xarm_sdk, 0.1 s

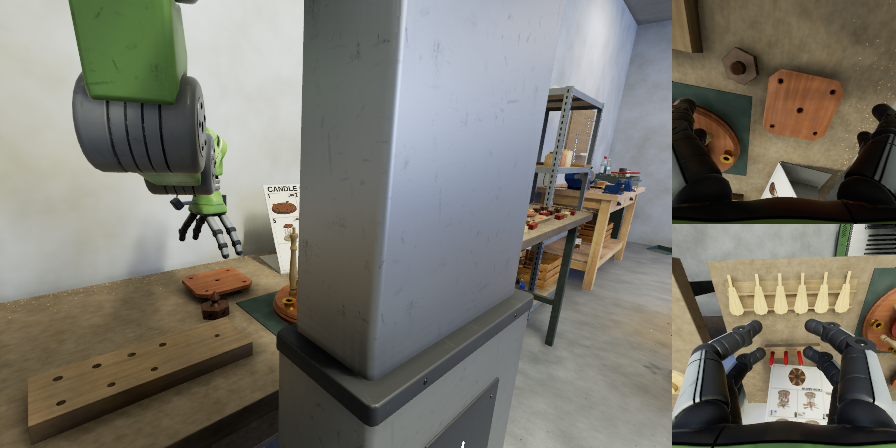R 242 -630 1020, 0 0 -100, 0 100 0, 46, tips 18 -31 147, 18 31 146, -18 31 146, -18 -31 146. L 529 -37 895, -1 1 -100, 98 18 -1, 126, tips 18 97 130, 18 -97 132, -18 -97 132, -18 95 133. Base. Camera -285 276 1160, 72 -66 -22, -67 -74 5
right.set_servo_cartesian([241.7, -630.3, 1019.9, 180.0, -0.1, 180.0])
right.set_gripper_position(313)
right.move_thumb(18.4, -31.3, 146.6)
right.move_index(18.4, 31.1, 146.4)
right.move_middle(-18.4, 31.1, 146.4)
right.move_ring(-18.4, -31.1, 146.4)
left.set_servo_cartesian([528.6, -37.4, 894.6, -179.6, -0.7, 100.2])
left.set_gripper_position(850)
left.move_thumb(18.2, 97.0, 130.5)
left.move_index(18.4, -96.9, 132.3)
left.move_middle(-18.4, -97.4, 132.2)
left.move_ring(-18.4, 95.4, 132.8)
base.move(0.0, 0.0, 0.0)

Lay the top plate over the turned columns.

right.set_servo_cartesian([241.8, -630.6, 1019.6, 179.9, 0.0, 180.0])
right.set_gripper_position(316)
right.move_thumb(18.4, -31.9, 146.8)
right.move_index(18.4, 31.4, 146.4)
right.move_middle(-18.4, 31.4, 146.4)
right.move_ring(-18.4, -31.4, 146.4)
left.set_servo_cartesian([552.8, -58.5, 857.7, -180.3, 0.1, 94.2])
left.move_index(18.4, -97.1, 132.1)
left.move_middle(-18.4, -97.8, 131.7)
left.move_ring(-18.4, 96.9, 131.6)
base.move(0.1, 0.1, 0.0)
